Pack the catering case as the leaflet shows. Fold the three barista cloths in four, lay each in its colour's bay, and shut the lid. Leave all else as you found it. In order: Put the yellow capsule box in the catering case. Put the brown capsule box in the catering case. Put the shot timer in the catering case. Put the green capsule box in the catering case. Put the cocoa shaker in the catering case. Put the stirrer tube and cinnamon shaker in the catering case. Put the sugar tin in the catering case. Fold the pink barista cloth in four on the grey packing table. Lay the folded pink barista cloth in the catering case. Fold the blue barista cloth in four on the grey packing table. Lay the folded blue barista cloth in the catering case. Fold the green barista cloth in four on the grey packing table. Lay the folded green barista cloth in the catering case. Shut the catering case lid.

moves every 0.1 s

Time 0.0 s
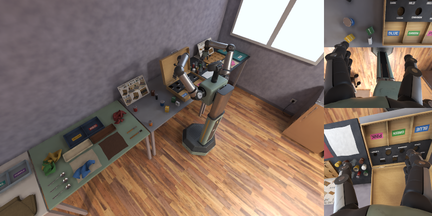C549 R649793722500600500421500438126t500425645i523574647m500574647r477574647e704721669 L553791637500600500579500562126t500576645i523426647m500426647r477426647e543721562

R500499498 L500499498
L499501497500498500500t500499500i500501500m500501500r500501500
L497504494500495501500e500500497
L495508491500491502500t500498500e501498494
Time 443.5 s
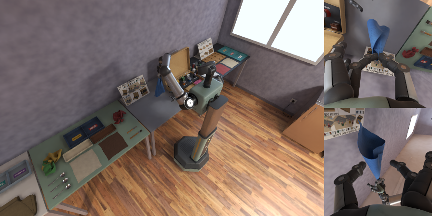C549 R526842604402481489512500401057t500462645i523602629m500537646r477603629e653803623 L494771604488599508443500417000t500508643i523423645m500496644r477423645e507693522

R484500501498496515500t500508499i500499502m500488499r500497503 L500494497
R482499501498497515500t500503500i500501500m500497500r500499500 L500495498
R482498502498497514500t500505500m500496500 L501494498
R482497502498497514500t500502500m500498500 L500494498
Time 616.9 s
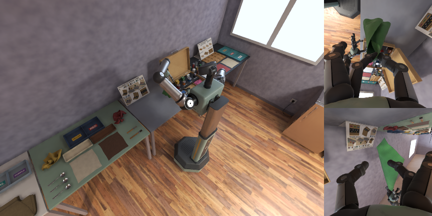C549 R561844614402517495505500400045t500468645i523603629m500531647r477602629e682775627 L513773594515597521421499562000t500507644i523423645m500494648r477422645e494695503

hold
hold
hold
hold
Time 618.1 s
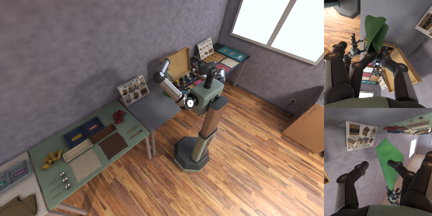C549 R561844614402517495505500400045t500468645i523603629m500531647r477602629e682775627 L513773594515597521421499562000t500507644i523423645m500494648r477422645e494695503

hold
hold
hold
hold
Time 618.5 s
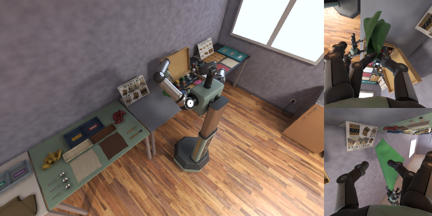C549 R561844614402517495505500400045t500468645i523603629m500531647r477602629e682775627 L513773594515597521421499562000t500507644i523423645m500494648r477422645e494695503

hold
hold
hold
hold
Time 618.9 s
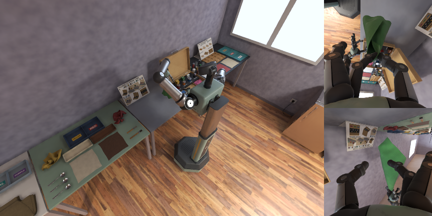C549 R561844614402517495505500400045t500468645i523603629m500531647r477602629e682775627 L513773594515597521421499562000t500507644i523423645m500494648r477422645e494695503

hold
hold
hold
hold
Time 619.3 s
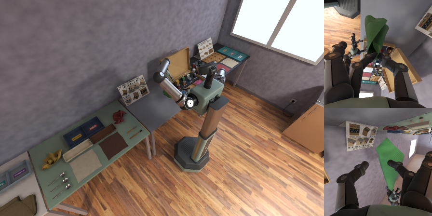C549 R561844614402517495505500400045t500468645i523603629m500531647r477602629e682775627 L513773594515597521421499562000t500507644i523423645m500494648r477422645e494695503

hold
hold
hold
hold
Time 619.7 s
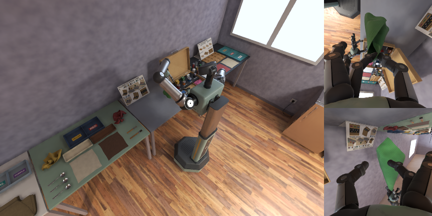C549 R561844614402517495505500400045t500468645i523603629m500531647r477602629e682775627 L513773594515597521421499562000t500507644i523423645m500494648r477422645e494695503

hold
hold
hold
hold
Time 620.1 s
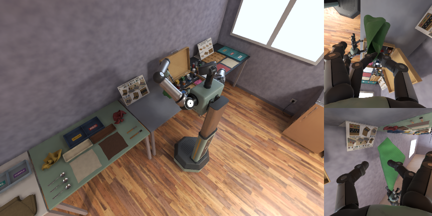C549 R561844614402517495505500400045t500468645i523603629m500531647r477602629e682775627 L513773594515597521421499562000t500507644i523423645m500494648r477422645e494695503

hold
hold
hold
hold
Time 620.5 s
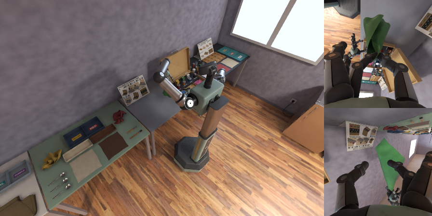C549 R561844614402517495505500400045t500468645i523603629m500531647r477602629e682775627 L513773594515597521421499562000t500507644i523423645m500494648r477422645e494695503

hold
hold
hold
hold
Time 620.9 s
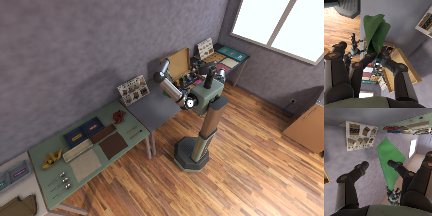C549 R561844614402517495505500400045t500468645i523603629m500531647r477602629e682775627 L513773594515597521421499562000t500507644i523423645m500494648r477422645e494695503

hold
hold
hold
hold
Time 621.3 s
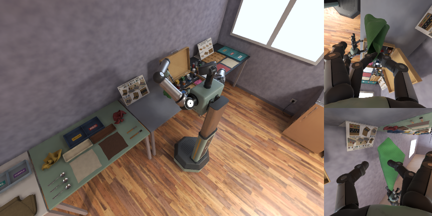C549 R561844614402517495505500400045t500468645i523603629m500531647r477602629e682775627 L513773594515597521421499562000t500507644i523423645m500494648r477422645e494695503

hold
hold
hold
hold
